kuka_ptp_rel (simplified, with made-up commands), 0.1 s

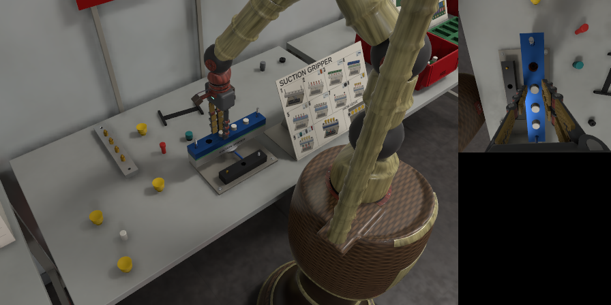R joints -14 3 37 104 -1 36 112, 484 109 147, 0 -1 -100, 99 -13 1, 34. Torso joints 284. Base. Camera -210 732 1018, 50 -47 -72, -69 -72 -1

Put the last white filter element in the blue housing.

GRIP(39.2)
